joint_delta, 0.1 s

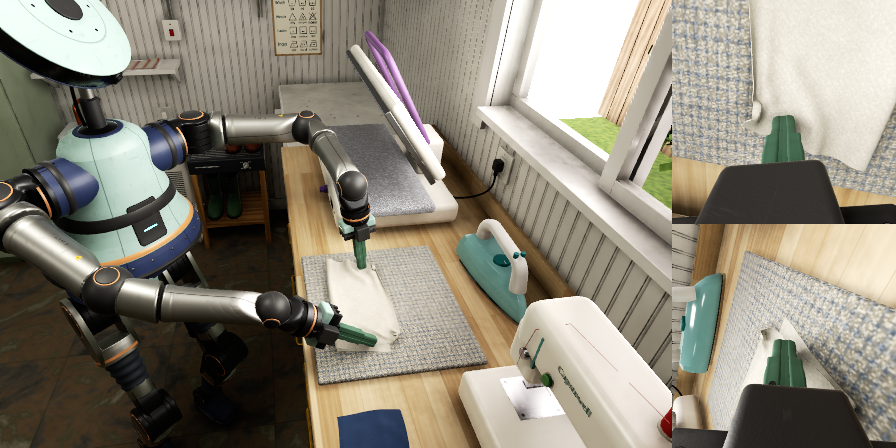R joints 76 -3 -90 39 -90 23 -115, 689 112 933, 58 61 -54, -18 -55 -82, 0. L joints 90 48 -95 82 84 -81 2, 537 309 927, 12 6 -99, -54 -84 -11, 0. Torso joints 353. Camera 988 -422 1662, -48 66 -58, 80 59 1

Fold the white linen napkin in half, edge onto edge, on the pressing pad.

R504525485539481494537501 L499506500518498498513500
